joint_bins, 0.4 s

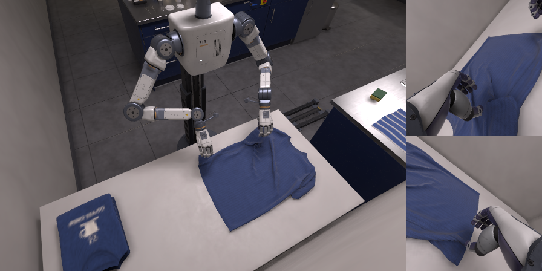R joints 18 45 -66 120 -9 -76 82, 423 -166 129, 12 -1 -99, 98 -14 12, 41, tips 15 19 125, 21 75 125, 4 75 125, -12 76 122, -27 77 109. L joints 1 38 -30 116 21 -52 17, 456 168 142, 11 -4 -99, -90 43 -12, 41, tips 15 -19 124, 21 -75 125, 4 -75 125, -13 -76 122, -28 -78 109. Torso joints 889. Base. Camera 996 -490 1183, -52 27 -81, 46 89 0

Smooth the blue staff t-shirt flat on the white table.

130 136 126 102 147 157 128 106 128 129 128 128 128 128 128 128 128 128 128 128 128 128 128 130 106 113 103 111 126 128 107 128 128 128 128 128 128 128 128 128 128 128 128 128 128 128 128 128 128 128
